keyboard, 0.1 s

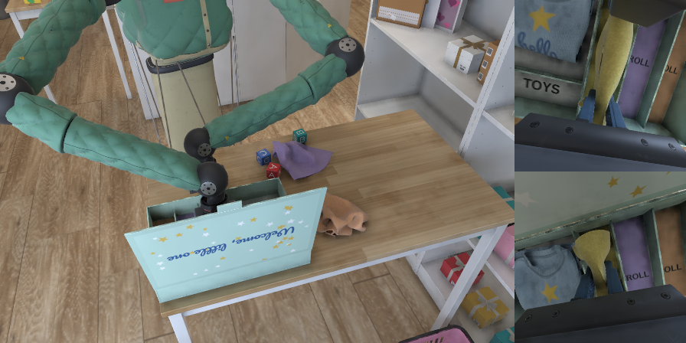R -134 891 664, 5 97 -22, -97 0 -23, 19. L -172 891 803, 6 97 -22, -96 0 -27, 18. Base. Camera 962, -3 68 73, 100 4 0

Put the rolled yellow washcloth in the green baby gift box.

R> a1 f8 s1 x2 L> a1 f8 x1
